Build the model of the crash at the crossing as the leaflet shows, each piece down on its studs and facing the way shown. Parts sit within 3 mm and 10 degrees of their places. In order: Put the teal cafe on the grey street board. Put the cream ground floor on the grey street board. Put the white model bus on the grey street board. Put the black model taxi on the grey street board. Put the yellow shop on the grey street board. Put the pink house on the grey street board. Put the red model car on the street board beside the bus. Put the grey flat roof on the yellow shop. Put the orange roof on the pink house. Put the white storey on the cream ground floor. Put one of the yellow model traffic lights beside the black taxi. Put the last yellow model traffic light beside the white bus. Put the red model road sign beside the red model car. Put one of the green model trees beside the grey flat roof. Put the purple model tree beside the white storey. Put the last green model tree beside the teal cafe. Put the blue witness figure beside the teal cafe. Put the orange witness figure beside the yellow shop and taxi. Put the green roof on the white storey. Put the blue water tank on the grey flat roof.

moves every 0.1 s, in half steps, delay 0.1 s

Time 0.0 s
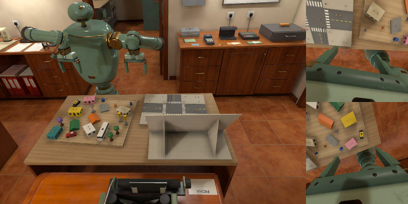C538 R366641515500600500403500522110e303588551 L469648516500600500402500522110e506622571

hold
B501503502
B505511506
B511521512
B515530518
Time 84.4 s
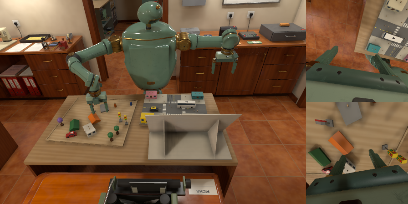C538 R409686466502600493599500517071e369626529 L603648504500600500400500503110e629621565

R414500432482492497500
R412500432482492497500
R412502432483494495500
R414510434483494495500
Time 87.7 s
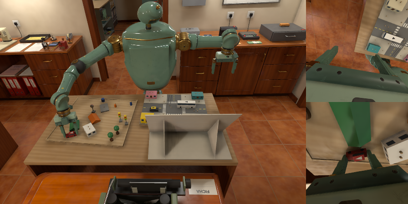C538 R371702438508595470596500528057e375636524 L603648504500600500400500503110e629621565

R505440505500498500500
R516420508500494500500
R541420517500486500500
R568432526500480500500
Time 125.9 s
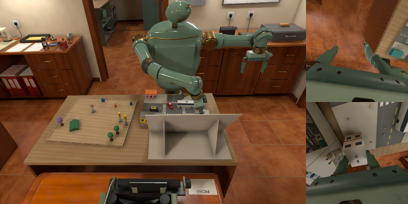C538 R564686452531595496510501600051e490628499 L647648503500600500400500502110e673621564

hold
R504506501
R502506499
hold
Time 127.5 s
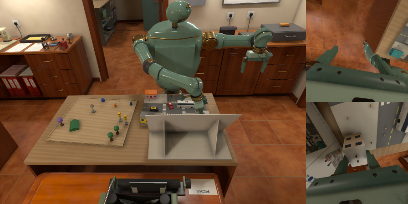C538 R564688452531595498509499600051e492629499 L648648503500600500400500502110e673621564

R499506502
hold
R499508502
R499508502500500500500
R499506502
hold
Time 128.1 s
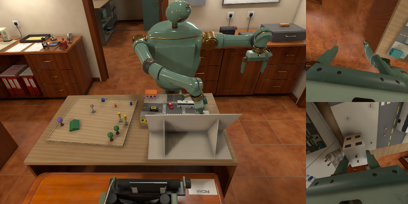C538 R564688452531595497509500600051e492629499 L647648503500600500400500502110e673621564

R500500500500500500500
hold
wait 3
R500500500500500500514
R500500500500500500513
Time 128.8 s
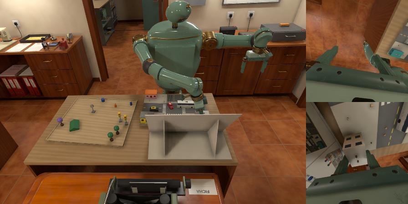C538 R564688452531595497509500600051e492629499 L647648503500600500400500502110e673621564

hold
hold
R499492502
R499478502
R496464501
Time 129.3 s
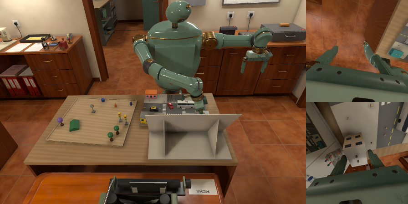C538 R564688452531595497509500600064e492628499 L647648503500600500400500502110e673621564

R487450501500504500500
R468450502499510502500
R437468504501520504500
R409486507500528506500
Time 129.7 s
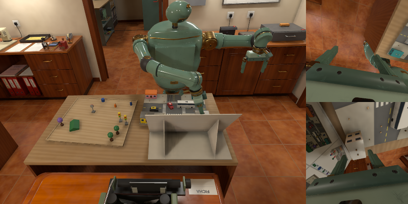C538 R561678452530595496513500599064e487623498 L648648503500600500400500502110e673621564

R393496507502532507500
R388500508504534507462
R386502510504536509500
R386502510504536509500
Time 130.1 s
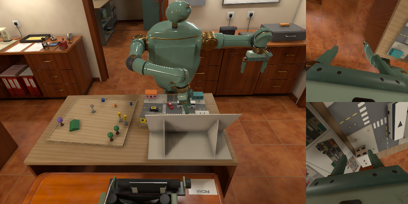C538 R540677454525596491535500594049e466620497 L647648503500600500400500502110e673622564

R386502510506536508500
R386500510506536508500
R385500512506536508500
R385500512506536508500
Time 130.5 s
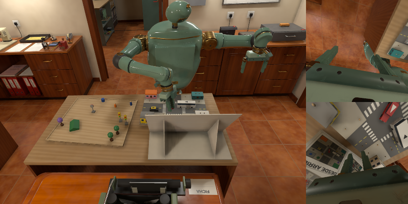C538 R516677456516598488559500581026e447618502 L647648503500600500400500502110e673622564

R385502512506536508500
R386502510507536506500
R386502510509536506500
R385500512509536506500
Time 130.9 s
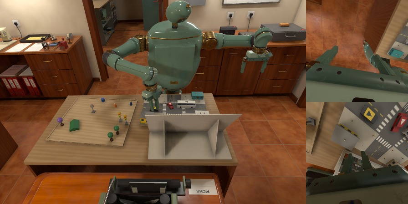C538 R492677459509599489578500563026e431616510 L647648503500600500400500502110e673622564

R387500512509536506500
R387502512507536504500
R385502512507536504500
R387504512509534504500
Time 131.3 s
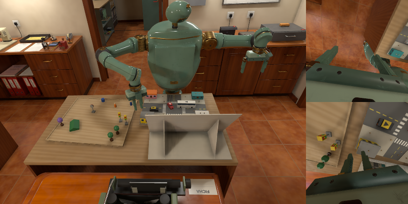C538 R468677461504600493592500540026e419616520 L647648503500600500400500502110e673622564

R394508512509534504500
R408514511508530502500
R432522507506522502500
R459522506504512501500
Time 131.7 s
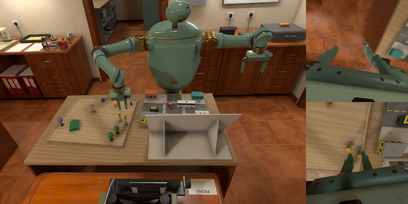C538 R446679464501600498599499516026e411617528 L647648503500600500400500502110e673622564

R483512502
R496504501499502502500
R500500500
hold
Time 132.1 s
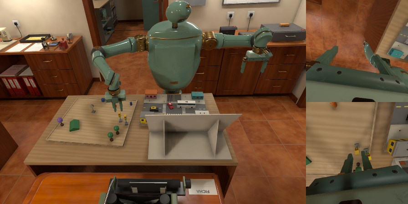C538 R440682465500600500599500511026e410618530 L647648503500600500400500502110e673621564

hold
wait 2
R500508500
R500520500500498500500
R500532500
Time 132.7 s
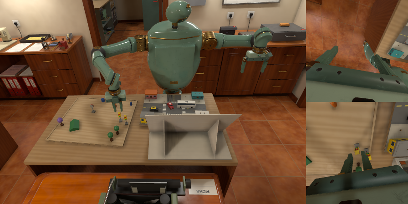C538 R440683465500600500599500511026e410618530 L647648503500600500400500502110e673621564

R500538500
R501532502
R502518501
R500508500
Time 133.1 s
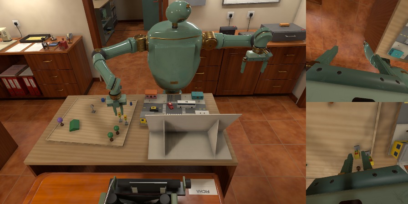C538 R440690465500600500599500511026e411621529 L647648503500600500400500502110e673621564

hold
hold
R499498502500500500474
hold
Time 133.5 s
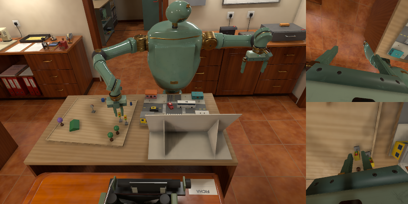C538 R440691465500600500599500511026e411622529 L647648503500600500400500502110e673621564

hold
hold
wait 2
R500484500
R504464501
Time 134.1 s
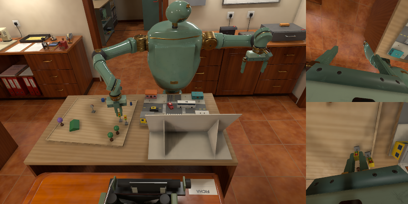C538 R440691465500600500599500511014e411622529 L647648503500600500400500502110e673621564

R515438504
R533422507500502500500
R563426510500506500500
R590442513500508500500
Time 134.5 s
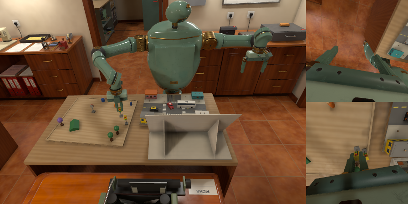C538 R444679465500600499599500511014e411617529 L647648503500600500400500502110e673621564

R604464515500510500500
R608480516501510498500
R611492517502510499500
R612498515501510498500
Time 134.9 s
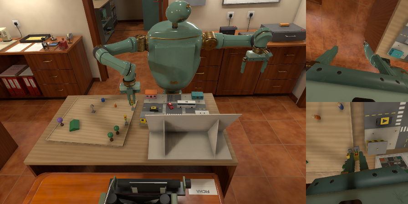C538 R465671468500600499600500504014e417614522 L647648503500600500400500502110e673621564

R614500515500510500500
R613500517500510500500
R608500516501508498500
R600504514499508498500
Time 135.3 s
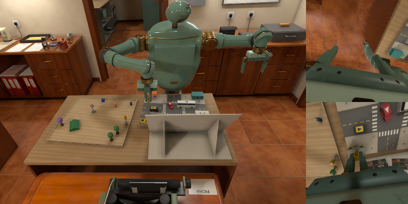C538 R489670470499600500600501496014e430614511 L647648503500600500400500502110e673621564

R578526510499506498500
R554552508501504498500
R528560505
R510552503498502499500
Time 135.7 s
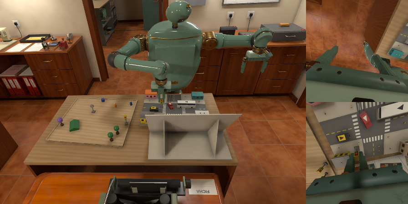C538 R507676473500600500600500492014e442618504 L648648503500600500400500502110e673621564

R502532501
hold
hold
hold
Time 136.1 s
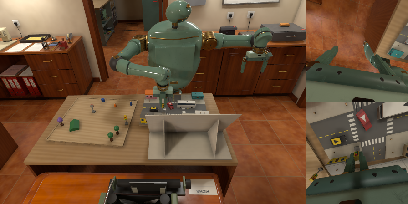C538 R508684473500600500600500491014e443623503 L647648503500600500400500502110e673621564

hold
R499500502
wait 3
R500506500
R500512500
R499512502
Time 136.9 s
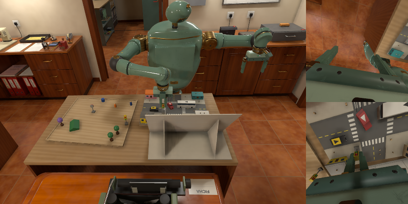C538 R508684473500600499600500491014e443623503 L647648503500600500400500502110e673621564

R499510502
R499508502
R500510500
R500510500
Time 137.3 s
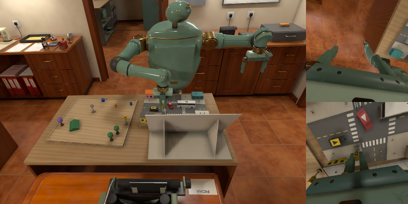C538 R508687473500600500600500491014e443625503 L647648503500600500400500502110e673621564

R500512500
hold
hold
hold
